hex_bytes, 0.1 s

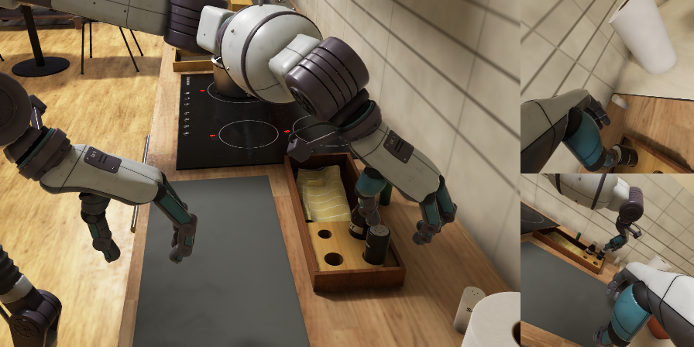R -157 430 498, 10 100 1, 99 -10 3, 68, tips 21 13 154, 30 102 155, 6 102 154. L 205 451 572, 12 96 23, -88 0 47, 51, tips 21 -22 153, 29 -93 155, 5 -93 154. Base. Camera 1483, 0 53 85, 100 0 0

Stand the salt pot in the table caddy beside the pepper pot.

8008008008008008006CC80080080080080080080080080082A76E7FB8137FC85F92E800800800800800800800800800800800800
